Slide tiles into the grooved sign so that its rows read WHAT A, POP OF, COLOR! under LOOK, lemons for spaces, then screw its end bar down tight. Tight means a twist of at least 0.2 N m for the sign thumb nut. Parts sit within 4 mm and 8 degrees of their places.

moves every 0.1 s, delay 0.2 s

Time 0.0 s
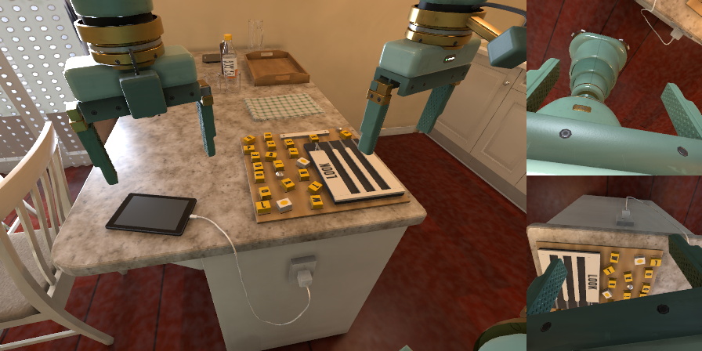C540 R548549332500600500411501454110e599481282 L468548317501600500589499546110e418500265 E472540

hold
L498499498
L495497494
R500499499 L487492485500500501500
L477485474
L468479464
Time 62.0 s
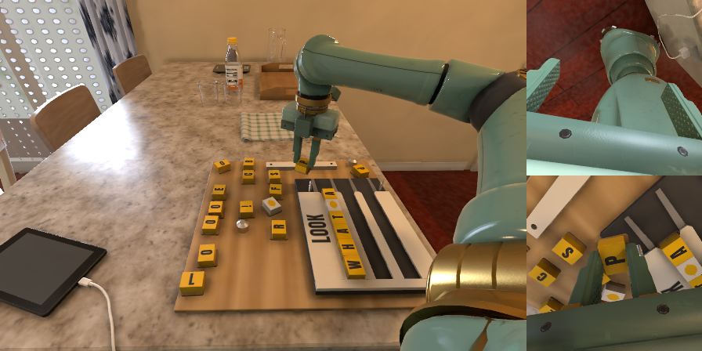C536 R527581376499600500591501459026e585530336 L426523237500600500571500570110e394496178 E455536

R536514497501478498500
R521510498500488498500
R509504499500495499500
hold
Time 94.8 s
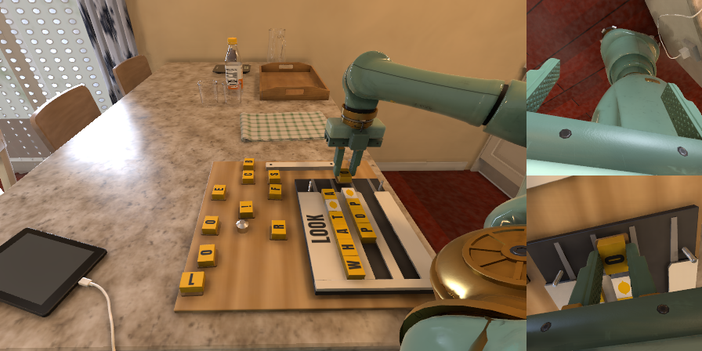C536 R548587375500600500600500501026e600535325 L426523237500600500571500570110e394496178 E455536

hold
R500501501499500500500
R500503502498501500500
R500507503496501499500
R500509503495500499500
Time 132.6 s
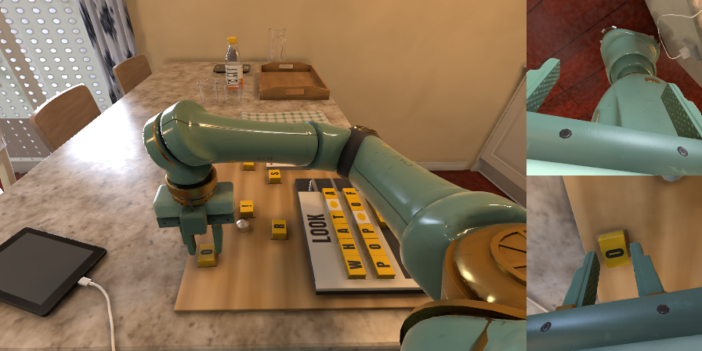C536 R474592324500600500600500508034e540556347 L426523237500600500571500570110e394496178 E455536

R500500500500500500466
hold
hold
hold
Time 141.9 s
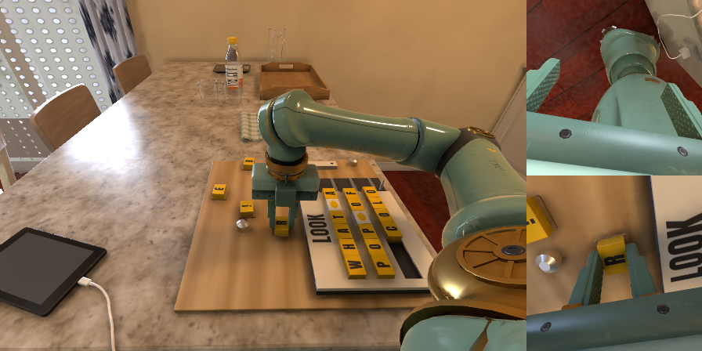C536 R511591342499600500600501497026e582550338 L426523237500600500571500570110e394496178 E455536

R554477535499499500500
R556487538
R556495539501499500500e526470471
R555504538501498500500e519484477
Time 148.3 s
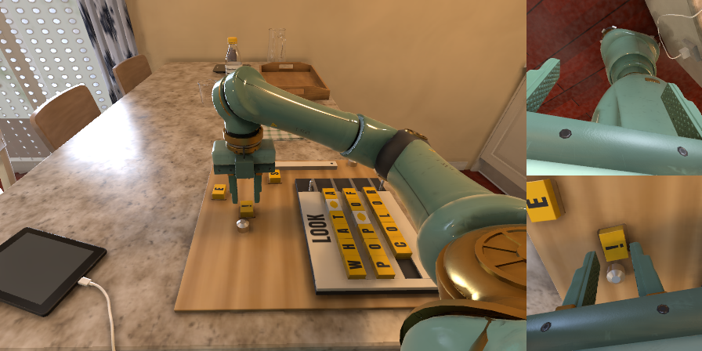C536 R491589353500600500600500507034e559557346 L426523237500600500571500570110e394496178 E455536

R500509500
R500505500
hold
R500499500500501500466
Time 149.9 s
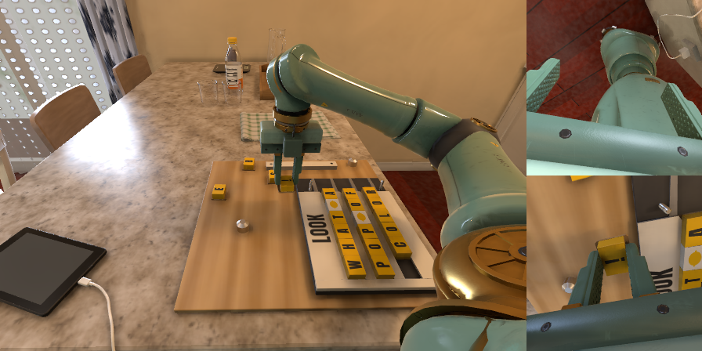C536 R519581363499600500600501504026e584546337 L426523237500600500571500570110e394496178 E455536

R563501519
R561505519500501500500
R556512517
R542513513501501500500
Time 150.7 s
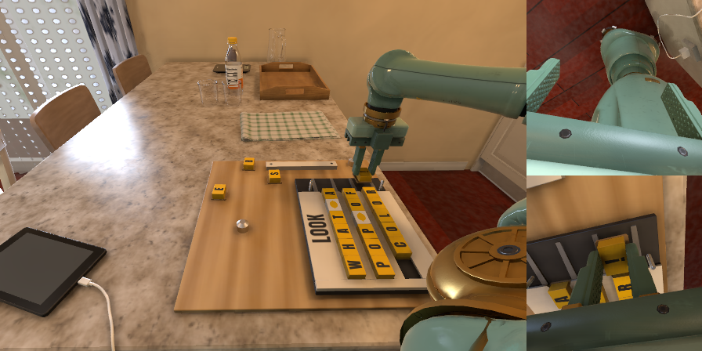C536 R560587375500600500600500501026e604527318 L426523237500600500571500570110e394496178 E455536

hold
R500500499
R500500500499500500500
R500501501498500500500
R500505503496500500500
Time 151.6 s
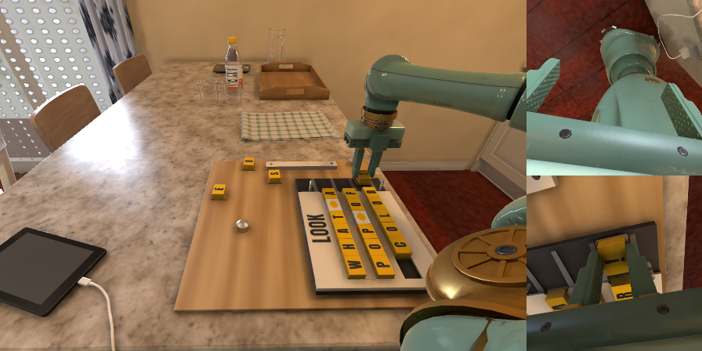C536 R560590377500600493600500501026e602530322 L426523237500600500571500570110e394496178 E455536

R501502495503500500500
R501502491504501500500
R500503486504500500500e509494487
R500503481502500500500
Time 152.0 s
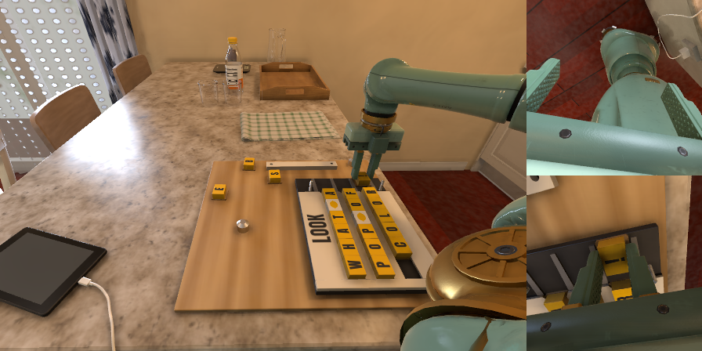C536 R560590375500600498600500500026e603528319 L426523237500600500571500570110e394496178 E455536

R500503476
R501502475
R501501476
R501501481
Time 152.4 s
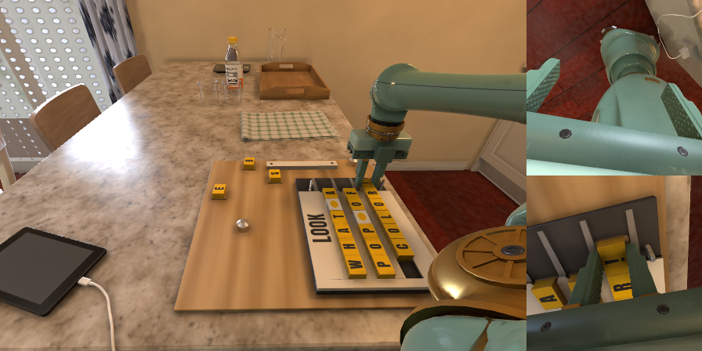C536 R560590366500600500600500500026e607524313 L426522237500600500571500570110e394496178 E455536

R500500487500500500500
R500500493
hold
hold
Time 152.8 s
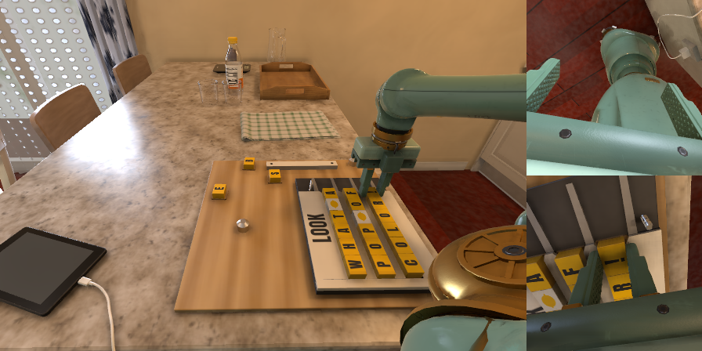C536 R560590361500600500600500501026e609522309 L426522237500600500571500570110e394496178 E455536

hold
R500500500500500500514
R500500500500500500505
hold
hold
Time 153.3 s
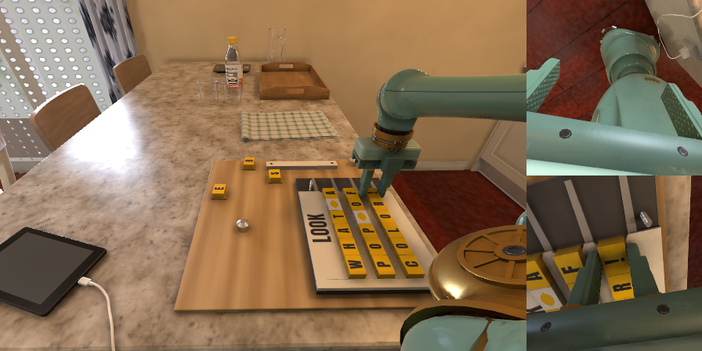C536 R560591360500600500600500500040e609522309 L426522237500600500571500570110e394496178 E455536

R500496500
R500491500
R500486501500502500500
R498482505500506500500
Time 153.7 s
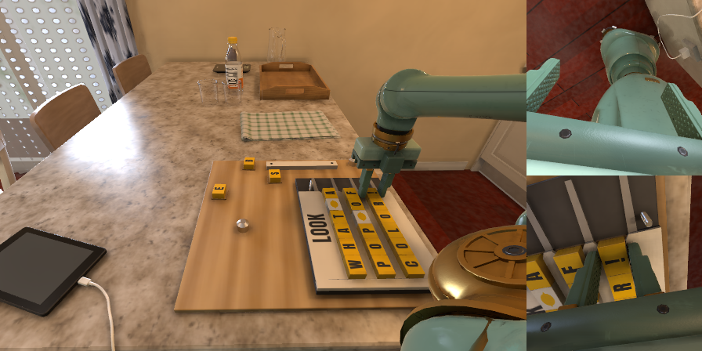C536 R560590360500600500600500501031e609521309 L426522237500600500571500570110e394496178 E455536

R494485514500517500500
R489493525499531500500
R486498534499542500500e483513530
R484500537500546500500e481521532
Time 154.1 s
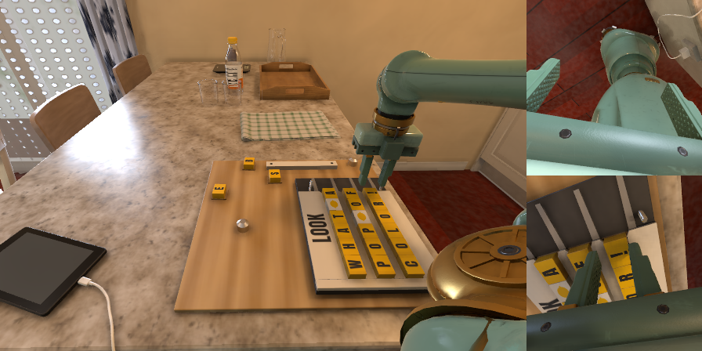C536 R558583365500600500598500481031e606521314 L426522237500600500571500570110e394496178 E455536

R484500539500548500500e479530532
R484500539500549500500
R484504539501548500500
R485510537501545500500e463556528
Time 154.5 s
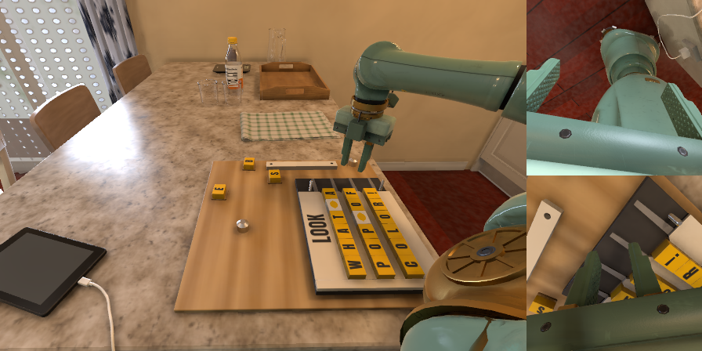C536 R551583382500600499563500422031e596535328 L426523237500600500571500570110e394496178 E455536

R487510529500536499500
R491507518501523499500
R496504508501511499500
R499501503
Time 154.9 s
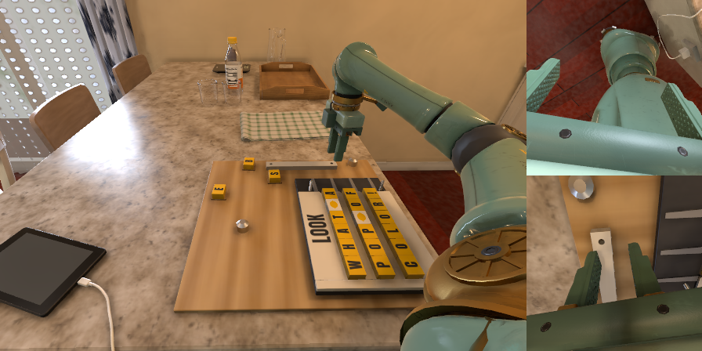C536 R546587394499600499511499401031e584550336 L426523237500600500571500570110e394496178 E455536

R499499501501500500500
hold
hold
R501502500
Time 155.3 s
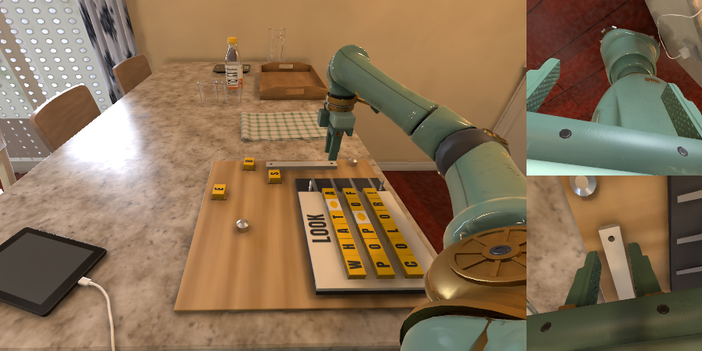C536 R544588397500600499501499400031e582552338 L426523237500600500571500570110e394496178 E455536

R502506501
R502512501
R501516500
R501513500
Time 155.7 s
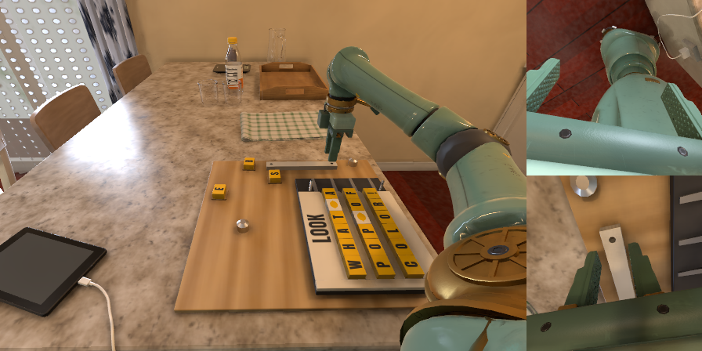C536 R545590397500600500502500400031e582553337 L426523237500600500571500570110e394496178 E455536

R500507500
R500503500
R500501500500500500469
hold
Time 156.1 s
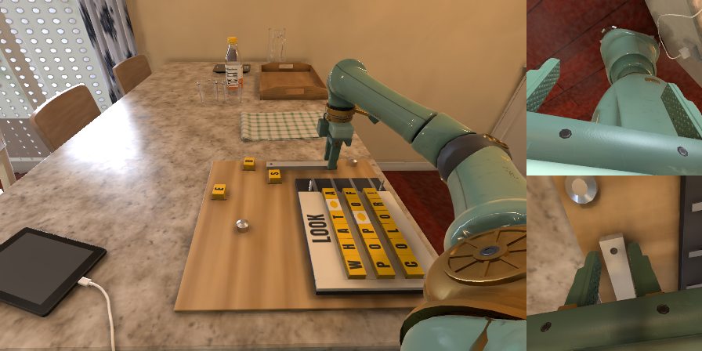C536 R545595397500600500502500400031e583554337 L426523237500600500571500570110e394496178 E455536

R500499499
hold
R501498499
R502494498
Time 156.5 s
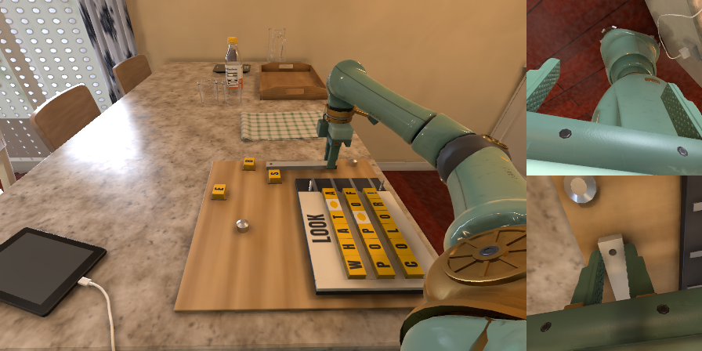C536 R545595397500600500502500400023e583554337 L426523237500600500571500570110e394496178 E455536

R504489493
R514479478500501500500
R524469463
R530471452e543412457
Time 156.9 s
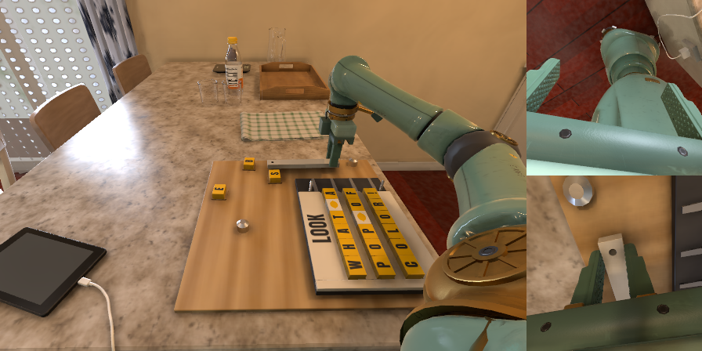C536 R547592395500600500502500400023e585552336 L426523237500600500571500570110e394496178 E455536

R532480446e534422449
R530492453
R522499466
R513502481
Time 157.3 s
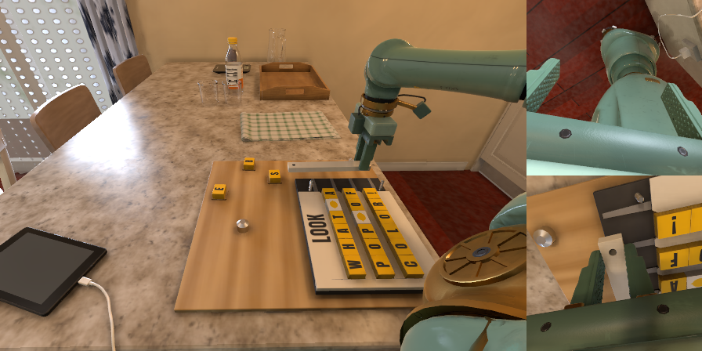C536 R561582373500600502501502400023e604517315 L426523237500600500571500570110e394496178 E455536

hold
hold
hold
hold
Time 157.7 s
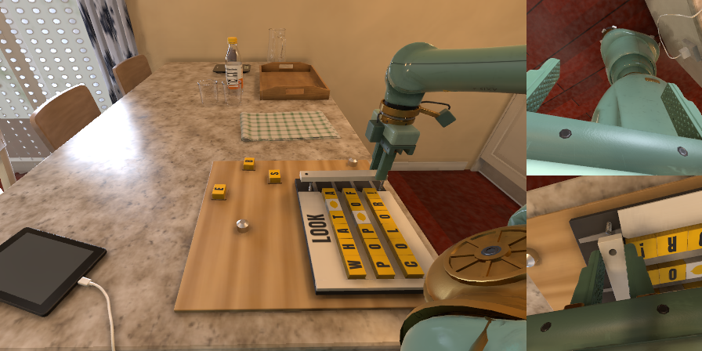C536 R564582368500600500501500400023e606514310 L426523237500600500571500570110e394496178 E455536

R502499500500501501500
R503500500
R504500500500500502500
R505500500500500502500
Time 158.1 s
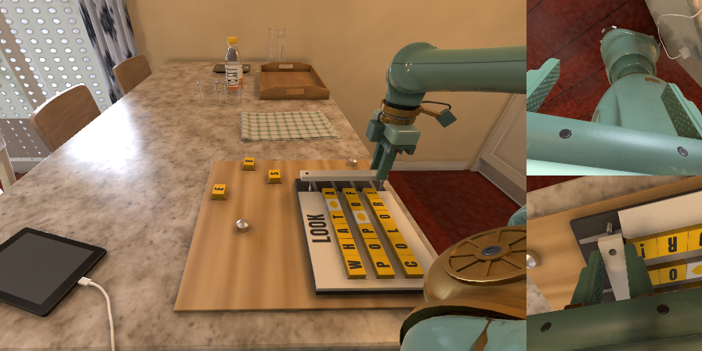C536 R564582368499600500500500400023e606514310 L426523237500600500571500570110e394496178 E455536

R505500500500500502500
R505501501500500502500
R504502501500501502500
R503502500
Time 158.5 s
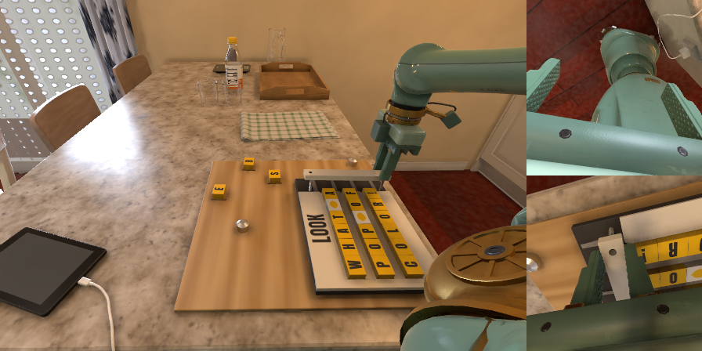C536 R566583368496600500500500400023e607515308 L426523237500600500571500570110e394496178 E455536

R501502500500500501500
R500503499
R500503499
R500503500
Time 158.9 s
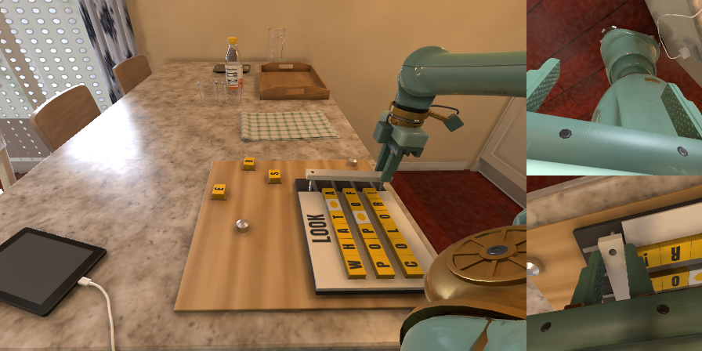C536 R567584369495600500500500400023e607515308 L426523237500600500571500570110e394496178 E455536

R500504500
R500504500500500499500
R500503499500500497500
R500502499500499497500
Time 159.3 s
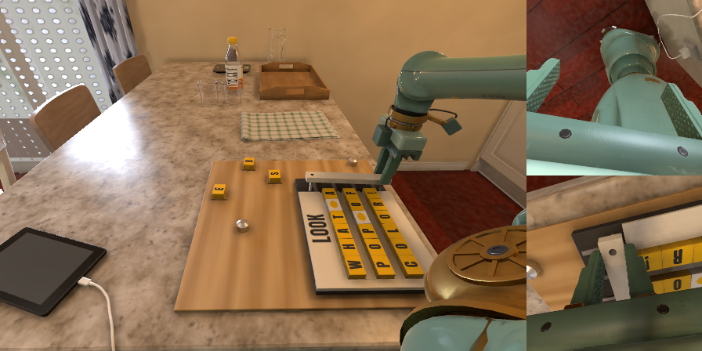C536 R567586369495600500500500400023e607516308 L426523237500600500571500570110e394496178 E455536

R500502500500499496500
hold
R500501500500502499500
R500502499
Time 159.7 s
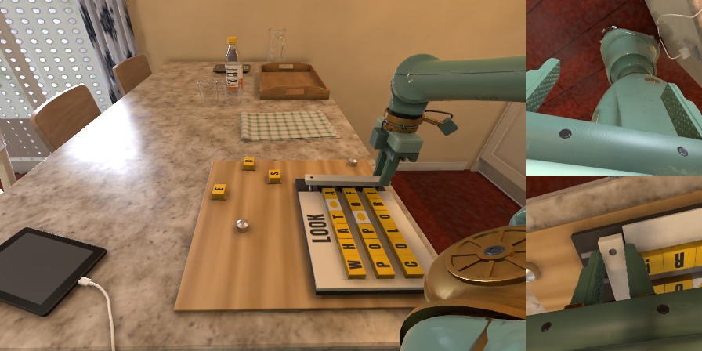C536 R567587368500600500501500400023e606516310 L426523237500600500571500570110e394496178 E455536

R500503500501501500500
R500503500
R500504500500500500500
R500505500
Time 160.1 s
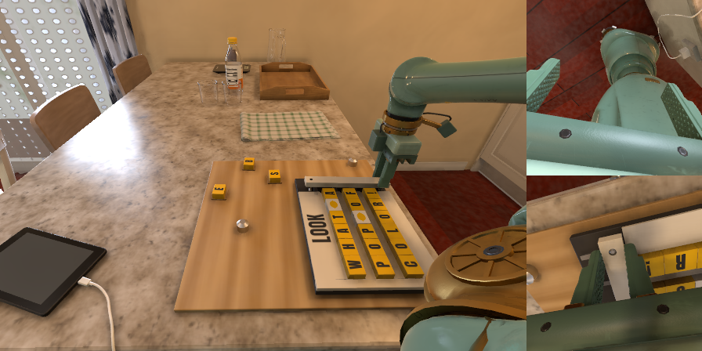C536 R567588368500600500500500400023e606516310 L426523237500600500571500570110e394496178 E455536

R500506500
R500505500
R500504500
R500503500
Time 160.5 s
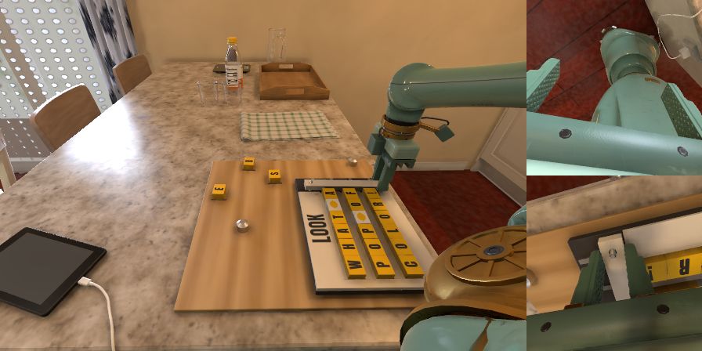C536 R567591368500600500500500400023e606517311 L426523237500600500571500570110e394496178 E455536

hold
hold
R500500500
hold
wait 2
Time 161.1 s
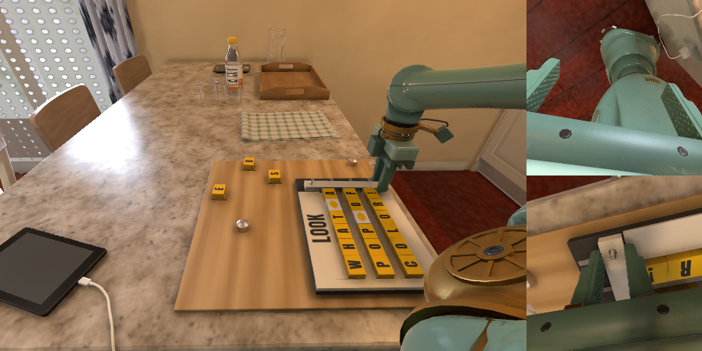C536 R567591369500600500500500400023e606517311 L426523237500600500571500570110e394496178 E455536

hold
R500500500500500500514
R500500500500500500508
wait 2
R501497500
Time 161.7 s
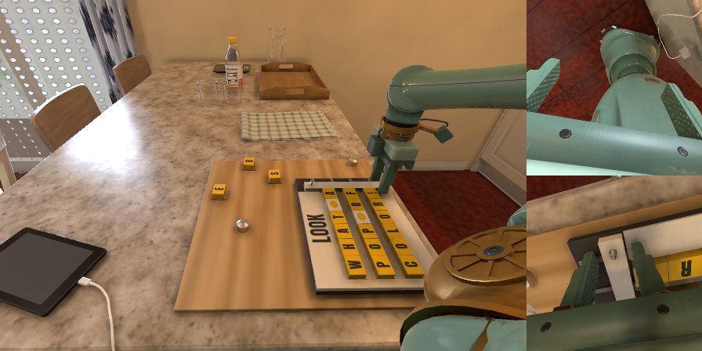C536 R567591368500600500500500400031e606517311 L426523237500600500571500570110e394496178 E455536

R500493499
R500487499
R500482499
R495483498500496500500
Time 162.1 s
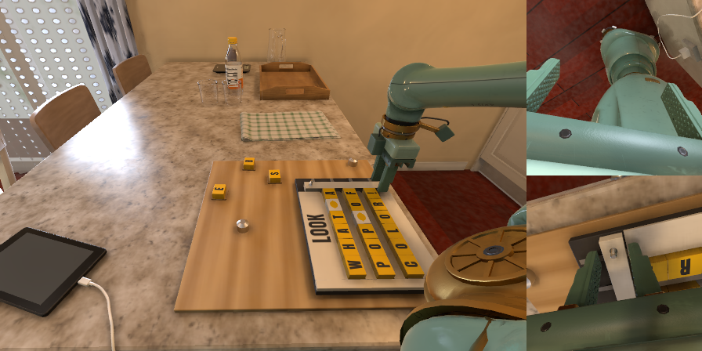C536 R567589368500600500500500400031e606516310 L426523237500600500571500570110e394496178 E455536

R487491495500489500500
R474498490500480500500
R460500486500469500500
R450500482500460500500
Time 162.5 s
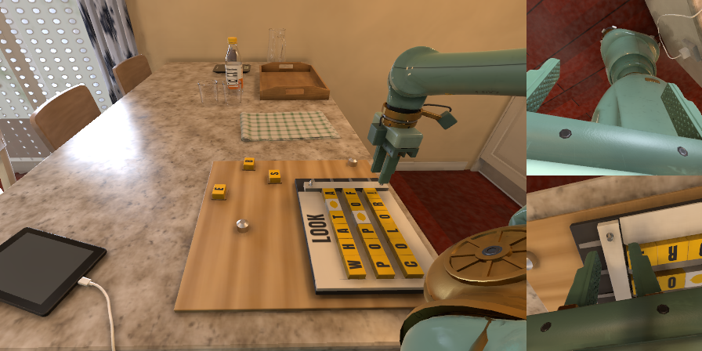C536 R564583367500600500508500400031e606515310 L426523237500600500571500570110e394496178 E455536

R445500480500457500500e488530529
R442500479500455500504
R442499480500454500500
R442500479500454500500
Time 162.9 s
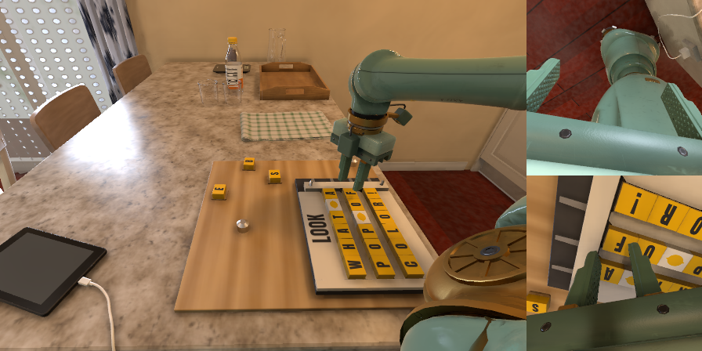C536 R543584360500600500559500420031e603523319 L426523237500600500571500570110e394496178 E455536

R442500480500454501500e446565538
R441500480500454501500e441541532
R440500479500455501500e441517526
R447502481500459500500e448505519
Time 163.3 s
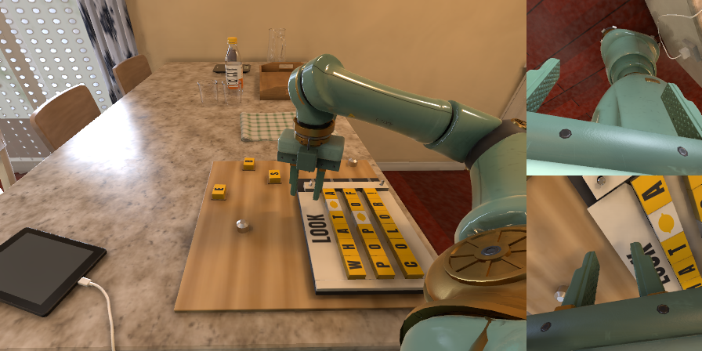C536 R514583350500600500599500486035e578553340 L426523237500600500571500570110e394496178 E455536

R456507484500465500500e458502513
R469510488500476501500e472503507
R483508493500487501500e485503503
R493504497500495501500e495502501
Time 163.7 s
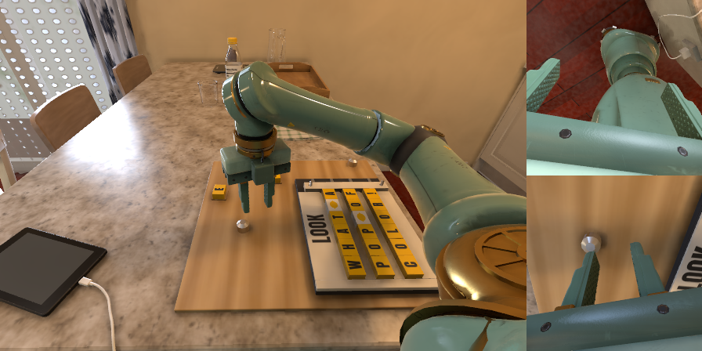C536 R494585344501600500592499539035e562554346 L426523237500600500571500570110e394496178 E455536

Re500501500
hold
R501501500500500500500
hold
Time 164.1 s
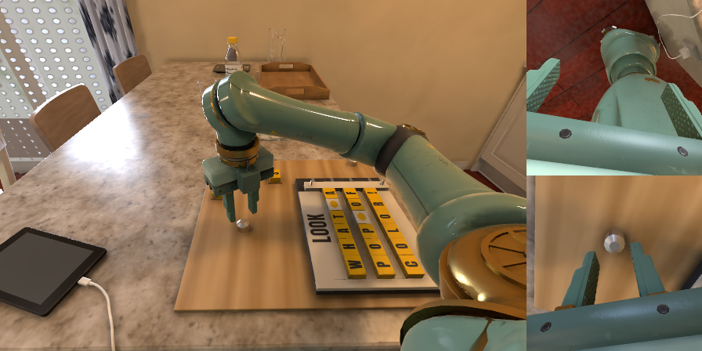C536 R489587342500600500586500550035e558555346 L426523237500600500571500570110e394496178 E455536

R500501500500498500500
R500503500500495500500
R500509500500493500500
R499516501500492500500
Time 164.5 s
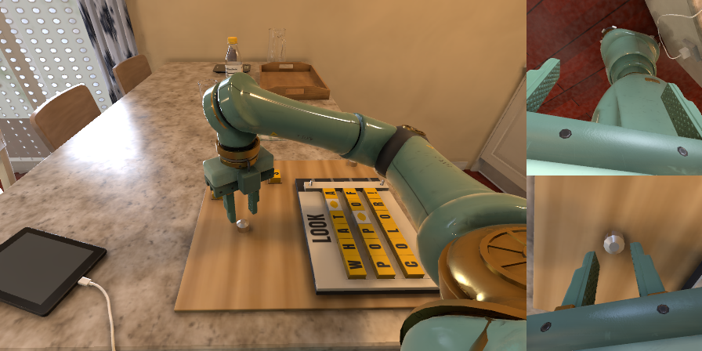C536 R489588342500600500585500552035e558555346 L426523237500600500571500570110e394496178 E455536

R499517501500494500500
R500512500500497500500
R500506500
hold
